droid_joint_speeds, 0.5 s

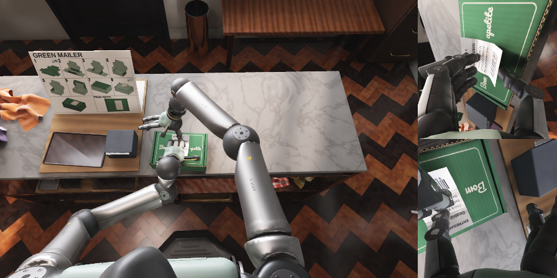R joints 79 0 -94 42 -69 18 61, 606 65 966, -14 39 -91, 34 89 32, 126, tips 0 -76 145, 23 102 129, 0 74 147, -23 103 129. L joints 28 14 -70 107 62 -89 5, 526 6 968, 56 -4 -83, -83 6 -56, 35, tips 0 28 145, 23 -25 146, 0 -25 147, -23 -24 146. Torso joints 871. Base. Camera 156 -100 1940, 40 -2 -92, -4 -100 1

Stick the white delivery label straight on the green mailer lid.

[0.00, 0.00, 0.00, 0.00, 0.00, 0.00, 0.00, 0.00, 0.000, 0.003, 0.001, 0.000, 0.000, 0.000, 0.000, 0.000, 0.000, 0.000, 0.000, 0.000, 0.95, 0.24, -1.49, 0.30, 0.26, -0.03, 1.17, 0.73, 0.000, 0.000, 0.000, 0.000, 0.000, 0.000, 0.000, 0.000, 0.000, 0.000, 0.000, 0.000, 0.002, 0.000, 0.000, 0.000]
